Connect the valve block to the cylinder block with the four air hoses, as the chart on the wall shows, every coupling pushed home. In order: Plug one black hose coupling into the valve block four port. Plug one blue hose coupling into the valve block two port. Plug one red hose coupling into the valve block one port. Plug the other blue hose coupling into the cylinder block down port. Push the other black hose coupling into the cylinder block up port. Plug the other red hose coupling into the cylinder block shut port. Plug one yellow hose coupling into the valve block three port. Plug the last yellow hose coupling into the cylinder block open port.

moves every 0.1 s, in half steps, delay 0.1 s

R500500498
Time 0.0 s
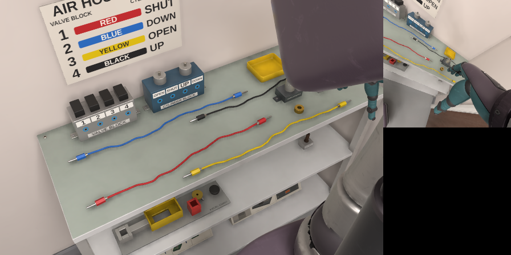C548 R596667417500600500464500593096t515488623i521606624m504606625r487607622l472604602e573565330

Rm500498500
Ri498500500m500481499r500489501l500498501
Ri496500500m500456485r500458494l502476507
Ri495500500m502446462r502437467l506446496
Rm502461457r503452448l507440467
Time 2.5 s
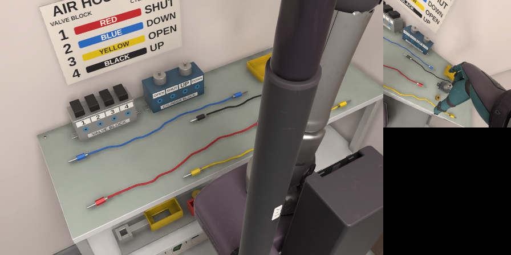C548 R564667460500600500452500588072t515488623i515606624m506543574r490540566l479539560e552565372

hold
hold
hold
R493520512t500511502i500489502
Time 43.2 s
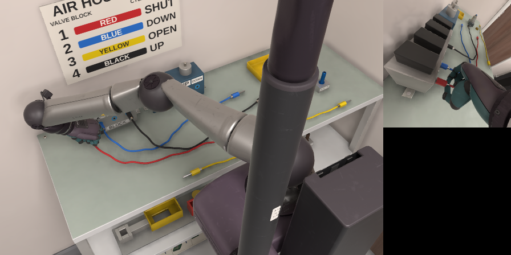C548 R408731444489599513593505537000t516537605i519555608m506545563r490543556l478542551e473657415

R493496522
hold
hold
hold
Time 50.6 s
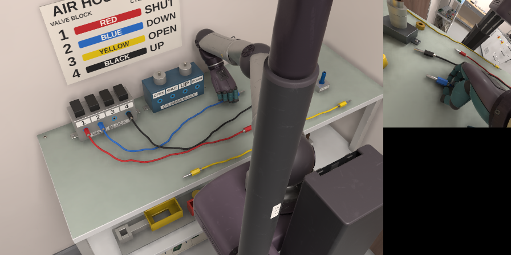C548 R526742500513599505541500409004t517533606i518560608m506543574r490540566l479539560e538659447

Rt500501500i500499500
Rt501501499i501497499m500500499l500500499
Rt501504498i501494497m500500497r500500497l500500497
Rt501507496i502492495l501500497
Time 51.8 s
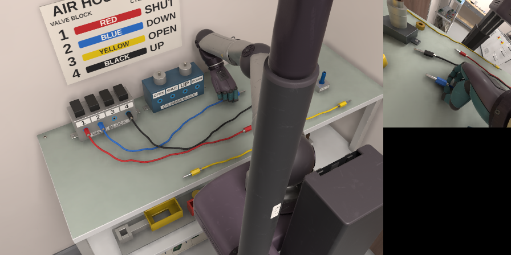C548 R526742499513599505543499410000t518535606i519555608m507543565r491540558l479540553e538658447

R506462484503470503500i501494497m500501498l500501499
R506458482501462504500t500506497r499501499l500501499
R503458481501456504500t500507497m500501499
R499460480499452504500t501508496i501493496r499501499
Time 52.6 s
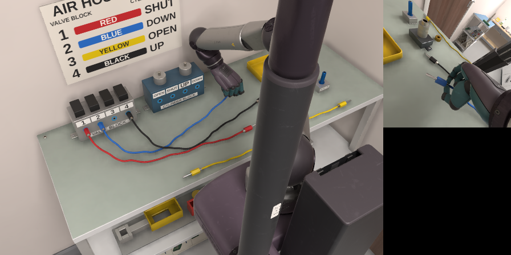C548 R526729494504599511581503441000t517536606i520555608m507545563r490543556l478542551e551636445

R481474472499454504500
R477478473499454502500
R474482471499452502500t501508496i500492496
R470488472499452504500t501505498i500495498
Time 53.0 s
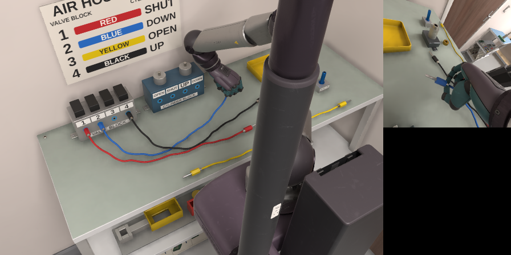C548 R522726489499599510594505466000t517536606i520555608m507545563r490543556l478542551e553628443

R469492473499452504500t501504498i500496498e508476492
R467494475499452504500e507482494
R467498475497452503500
R468500477497452503500m500500501
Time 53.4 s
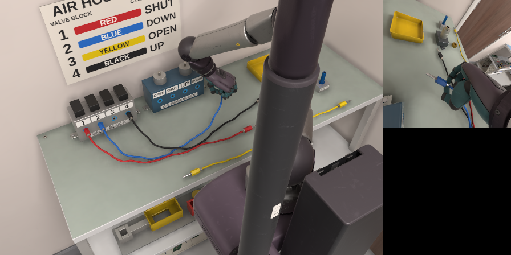C548 R516725485494599508600507495000t517535606i519555608m507545563r490543556l478542551e554624442

R466504480497452503500
R465508484499454504500
R467516490499454502500
R470522495497454503500
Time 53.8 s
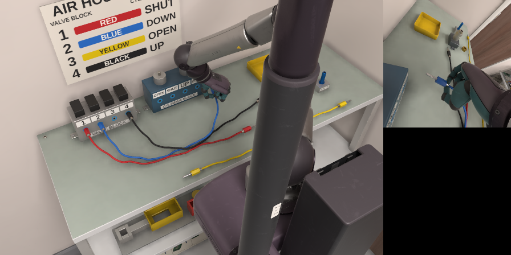C548 R510726482490599505597508523000t517535606i519555608m507545564r490543556l478542551e554622441

R474528502497454503500
R480530509497458503500
R490522509499470502500
hold
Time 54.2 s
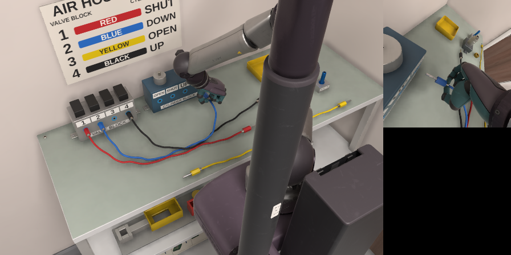C548 R506731483489599500588510546000t517535606i519555608m507545564r490543556l478542551e553624442

R500502500
hold
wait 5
R500498500
R499498504500504498500
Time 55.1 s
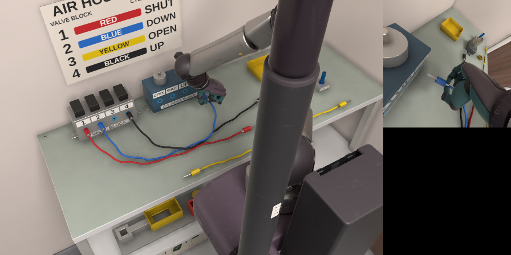C548 R506732483488599499587511548000t517535606i519555608m507545564r490543556l478542551e554624442

R496498509500506498500
R495498512500508498500
R495498512
R496498509
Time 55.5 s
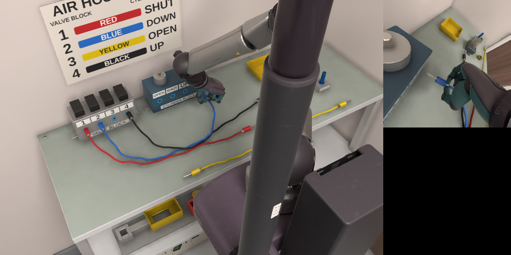C548 R505731485489599499589510545000t517535606i519555608m507545564r490543556l478542551e552625442

R496498509
R496498509
R496500509
R496498509
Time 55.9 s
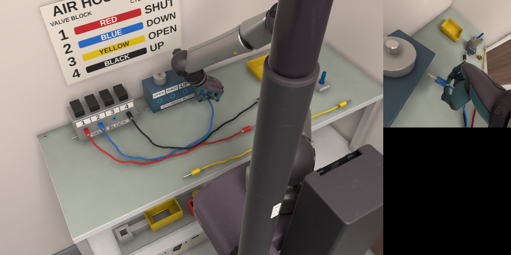C548 R504731487489599499589510544000t517535606i519555608m507545564r490543556l478542551e551626443

R494498510
R494498508
R494498510
R496498509
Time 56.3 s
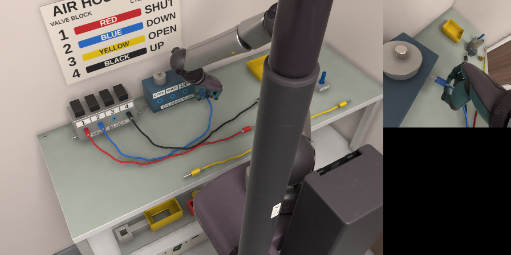C548 R503732489489599499589510544000t518535606i519555608m507545564r490543556l478542551e550627443

R496498509
R496500507
R496498507
R497498505t501506498i501495498
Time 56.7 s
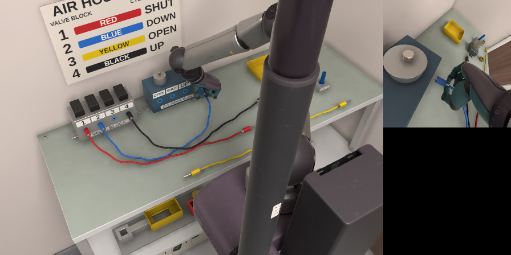C548 R502732490489599499589510544000t517535606i519555608m507545564r490543556l478542551e549627443

Rt501507497i501494497m500500499
Rt501508497i501493496
Rt502508496i502492495
Rt502510495i502490494
R494498508t503516491i503484490m500500501r500500501l500500501
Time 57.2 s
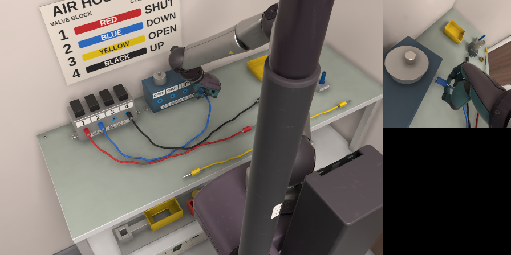C548 R502732491489599499589510544000t517536606i519555608m507545563r490543556l478542551e549627443

R487498515t504523485i505478484
R483498523t504523484
R483498523i505479484m500500499r500500499l500500499e487518505
R482496527
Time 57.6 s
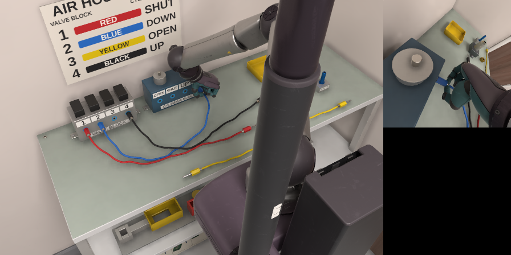C548 R501732493490599499590510544000t516537605i519555608m507545564r490543557l478542552e547629444

R479494532t505522485i505478483
R484496527
hold
hold
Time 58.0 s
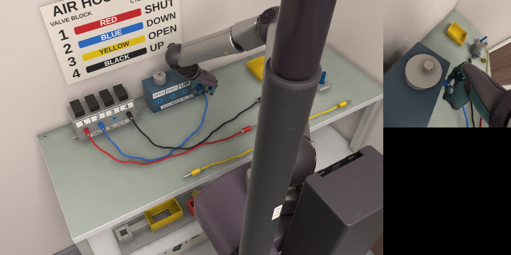C548 R500732495490599499590510543000t515538605i519555608m507545563r490543556l478542551e546631444

hold
R493496506
R500496498
R499496496t505516490i504484488m500500503r500499502l501500501
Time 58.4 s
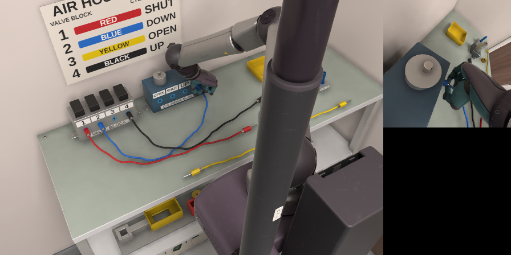C548 R500732495489599500590510543000t515538605i519555608m507545563r490543556l478542551e546630444

Rt503503497i501498496m500499506r500499503l501499503
Rt502493502i499508499m500501508r500498508l501497506
Rt501491503i499509500m500499508r500499505l501498507
Rt501490504i499508501l500499505
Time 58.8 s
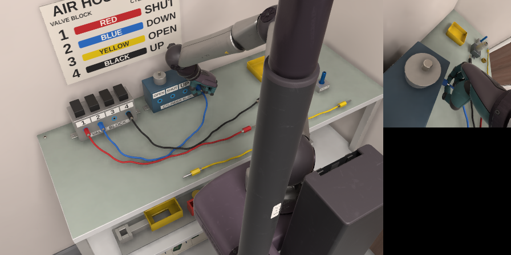C548 R499732495489599500589510544003t517534606i518560607m507544570r490541562l479539556e546630444

Rt500496500r500500502l500500502
R503498497t500500499i500501500m500500501l500500501
Ri500499500r500500502
Rt500501499r500500502
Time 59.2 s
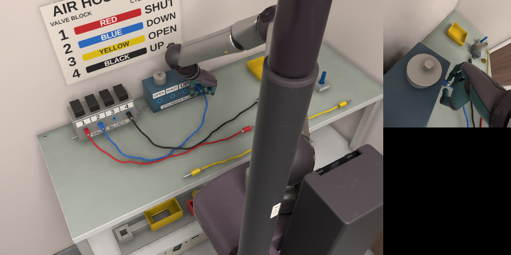C548 R499731495489599500589510544011t517529607i518566608m507543574r490541564l479539559e547630444

hold
hold
R511484495502510500500
R523472494504522499500
R539468492506534499500
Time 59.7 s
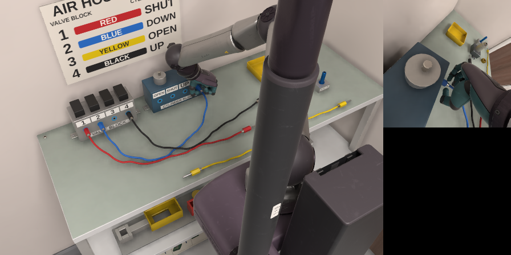C548 R500730495489599500591509541010t518529606i518565608m507543574r490540566l479539559e547628444

R547476490506540499500
R553486489508544498500
R553492491508544498500
R555496490508544498500
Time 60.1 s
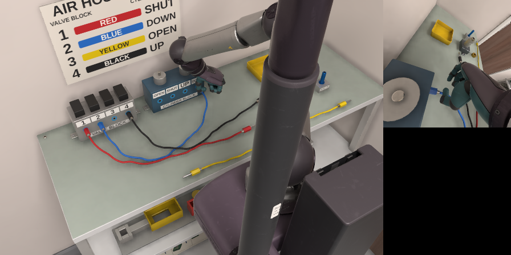C548 R508726494491599507598507519010t518529606i518565608m507543574r490540566l479539559e550626443

R556498492508544498500
R554498493507546496500
R554500493505546497500
R553502491505546495500
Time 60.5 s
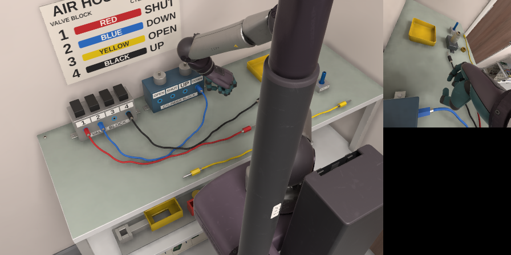C548 R518726493495599513600506492010t518529606i518565608m507543574r490540566l479539559e553626442

R555502490505544495500
R556502492507544494500e519516502
R556502492505546495500
R556502492505546495500
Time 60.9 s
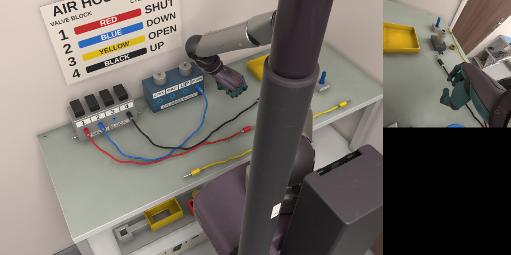C548 R528727492502599517594504466010t518529606i518565608m507543574r490540566l479539559e557628442

R553502491504546493500
R554502493504544493500
R554502493504544493500
R556502492502544493500
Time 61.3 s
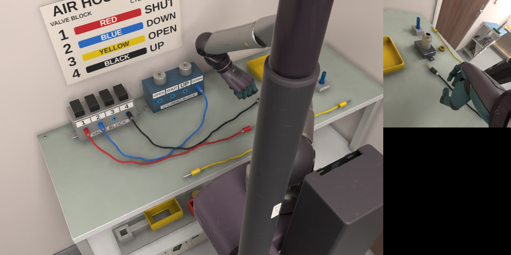C548 R537727491511598518581501442010t518529606i518565608m507543574r490540566l479539559e559630442

R553502491502542493500
R540502494501528496500
R520500497501514498500
hold
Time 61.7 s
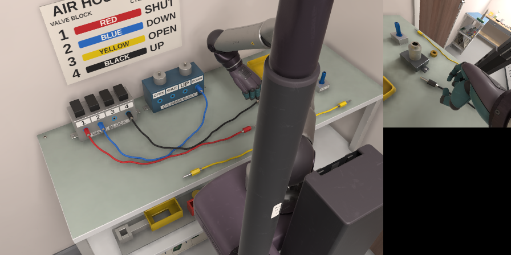C548 R546728490518597516567500426010t518529606i518565608m507543574r490540566l479539559e562632442

hold
hold
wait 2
R510520506
R519542512
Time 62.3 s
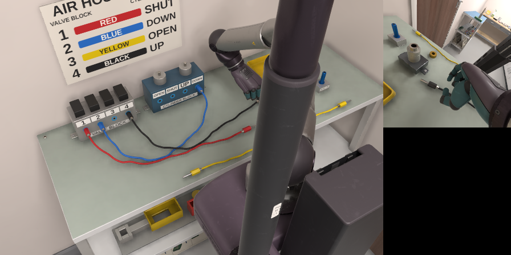C548 R546728490518597516566500425010t518529606i518565608m507543574r490540566l479539559e562633442

R522560513
R515562509
R507556504
R504546501
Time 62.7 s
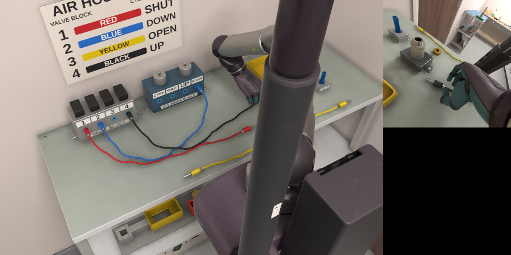C548 R549738492518597516566500425010t518529606i518565608m507543574r490540566l479539559e561641444

R502528500
hold
hold
Rt500504500i501495500
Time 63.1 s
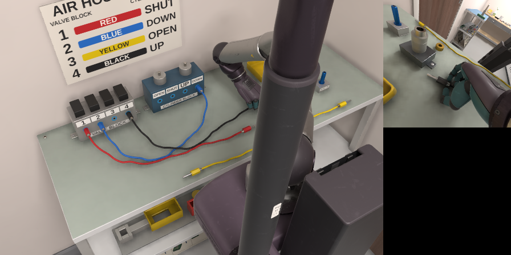C548 R550742493518597516566500425010t518529606i518565608m507543574r490540566l479539559e560643444

hold
Ri500495500
Ri500495500
Rt500502500i500495500
